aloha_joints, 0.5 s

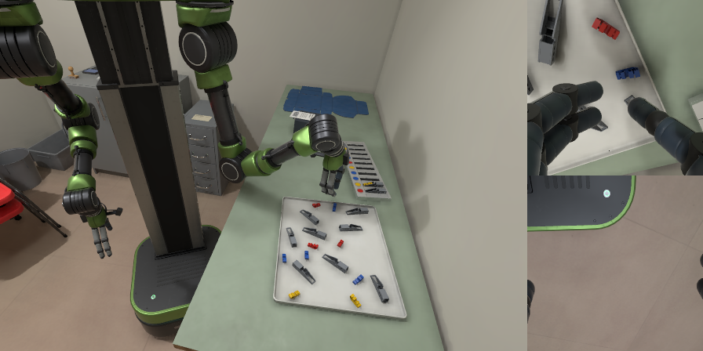R joints -4 -46 121 0 -106 -2, 116 -215 652, 15 3 -99, 98 9 15, 126, tips 0 -75 146, 12 74 147, -12 74 147. L joints 44 7 126 -43 -111 -120, 324 552 922, 11 11 -99, -57 82 3, 20, tips 0 19 146, 12 -18 147, -12 -18 147. Torso joints 557. Base. Camera 883 139 1476, -75 24 -62, 28 96 3
[0.763, 0.128, 2.204, -0.752, -1.931, -2.093, 0.16, 0.000, 0.019, 0.146, 0.012, -0.018, 0.147, -0.012, -0.018, 0.147, -0.067, -0.811, 2.105, 0.004, -1.842, -0.031, 1.00, 0.000, -0.075, 0.146, 0.012, 0.074, 0.147, -0.012, 0.074, 0.147, 0.557, 0.000, 0.000, 0.000]

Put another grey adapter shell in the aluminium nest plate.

[0.605, 0.050, 2.151, -0.672, -1.939, -2.135, 0.16, 0.000, 0.019, 0.146, 0.012, -0.018, 0.147, -0.012, -0.018, 0.147, -0.066, -0.811, 2.105, 0.004, -1.841, -0.032, 1.00, 0.000, -0.075, 0.146, 0.012, 0.074, 0.147, -0.012, 0.074, 0.147, 0.557, 0.000, 0.000, 0.000]
